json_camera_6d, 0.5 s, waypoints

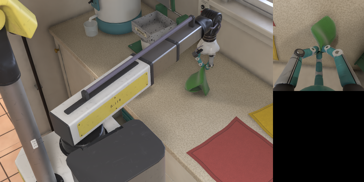R 315 -112 1686, 6 73 68, -24 -65 72, 5, tips 0 -8 146, 9 8 148, -9 8 147. Camera 2114, -6 -74 -67
{"arm": {"position": [0.315, -0.112, 1.686], "rotation": [-0.969, 0.208, -0.136, -0.240, -0.647, 0.723], "gripper": 0.005, "thumb": [0.000, -0.008, 0.146], "index": [0.009, 0.008, 0.148], "middle": [-0.009, 0.008, 0.147]}}

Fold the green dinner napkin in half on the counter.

{"arm": {"position": [0.315, -0.108, 1.690], "rotation": [-0.969, 0.205, -0.138, -0.241, -0.657, 0.715], "gripper": 0.000, "thumb": [0.000, -0.002, 0.143], "index": [0.009, 0.005, 0.147], "middle": [-0.009, 0.006, 0.147]}}
